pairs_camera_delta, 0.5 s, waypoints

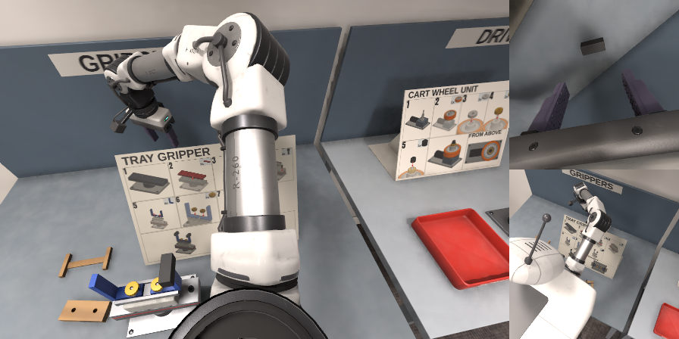R -275 -90 703, 7 55 83, -92 -28 26, 66. Base. Camera 624, 0 -68 -74

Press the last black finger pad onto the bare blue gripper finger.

position x=+7 y=+64 z=+92 rotation rx=-0.3 ry=-0.6 rz=-0.7 | base forward=+0 left=+0 turn_left=+0.0
